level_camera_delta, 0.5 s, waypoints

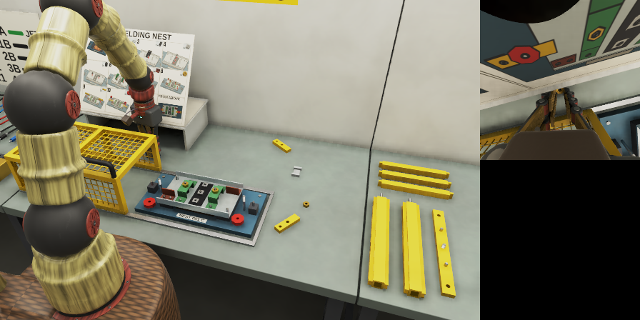R -315 756 1074, 0 100 0, 85 0 -52, 16. Camera 1603, -1 60 80, 100 2 0

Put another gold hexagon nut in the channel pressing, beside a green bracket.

R522360463501490500493
